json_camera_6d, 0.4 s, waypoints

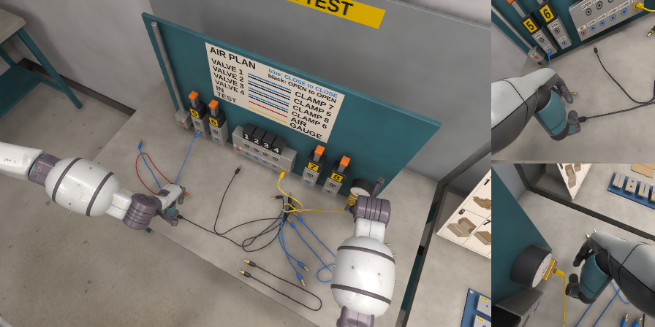R 377 178 1078, -28 -1 96, 78 58 23, 9, tips 24 37 133, 26 79 136, 9 55 93. L -250 166 1154, 5 53 84, -22 83 -51, 10, tips 24 -37 134, 26 -79 136, 8 -55 93. Base. Camera 1949, -3 -47 -88
{"right": {"position": [0.377, 0.178, 1.078], "rotation": [0.558, -0.815, 0.155, 0.781, 0.579, 0.234], "gripper": 0.009, "thumb": [0.024, 0.037, 0.133], "index": [0.026, 0.079, 0.136], "middle": [0.009, 0.055, 0.093]}, "left": {"position": [-0.250, 0.166, 1.154], "rotation": [0.974, 0.160, -0.161, -0.221, 0.831, -0.511], "gripper": 0.010, "thumb": [0.024, -0.037, 0.134], "index": [0.026, -0.079, 0.136], "middle": [0.008, -0.055, 0.093]}, "base": [0.000, 0.000, 0.000]}

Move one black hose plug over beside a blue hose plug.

{"right": {"position": [0.377, 0.177, 1.077], "rotation": [0.558, -0.815, 0.154, 0.781, 0.579, 0.234], "gripper": 0.010, "thumb": [0.024, 0.037, 0.133], "index": [0.026, 0.080, 0.135], "middle": [0.009, 0.055, 0.093]}, "left": {"position": [-0.278, 0.175, 1.171], "rotation": [0.936, 0.300, -0.187, -0.350, 0.856, -0.380], "gripper": 0.009, "thumb": [0.024, -0.037, 0.134], "index": [0.026, -0.080, 0.136], "middle": [0.008, -0.055, 0.092]}, "base": [0.000, 0.000, 0.000]}
